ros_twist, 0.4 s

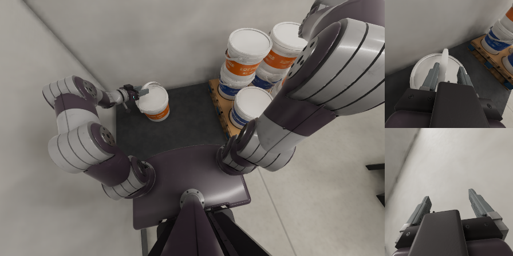R 426 -500 850, 61 -52 61, 42 -45 -79, 94. L 567 176 289, 59 -64 -49, -68 -73 13, 46. Base. Camera 0 -12 901, 39 -8 -92, -19 -98 0

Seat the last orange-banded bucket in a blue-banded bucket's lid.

right_twist: {linear: {x: -0.001, y: -0.001, z: 0.000}, angular: {x: 0.00, y: 0.00, z: 0.00}}
right_gripper: {position: 0.094}
left_twist: {linear: {x: 0.019, y: -0.038, z: -0.006}, angular: {x: 0.34, y: -0.07, z: -0.01}}
left_gripper: {position: 0.046}
cmd_vel: {linear: {x: 0.000, y: 0.000}, angular: {z: 0.000}}
